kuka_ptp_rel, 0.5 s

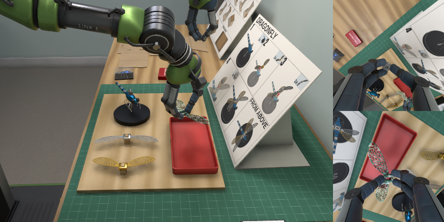R joints -2 20 58 27 -45 137, 637 -169 112, 0 0 -100, -86 -52 0, 15, tips 0 -17 144, 12 14 146, -12 15 146. L joints -7 35 52 27 -56 134, 715 103 211, 0 0 -100, 73 -69 0, 5, tips 0 11 144, 12 -13 146, -12 -9 145. Torso joints 841. Base. Camera 569 -835 544, 3 84 -54, 100 -4 0

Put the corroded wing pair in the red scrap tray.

R: PTP_REL {A1 0.05, A2 3.81, A3 -9.79, A4 -7.75, A5 9.39, A6 13.93}
R: GRIP(0.0)
R: SET_thumb({thumb_x 0.0, thumb_y -2.3, thumb_z 1.9})
R: SET_index({index_x 0.0, index_y 2.1, index_z 1.5})
R: SET_middle({middle_x 0.0, middle_y 0.5, middle_z 1.1})
L: GRIP(0.5)
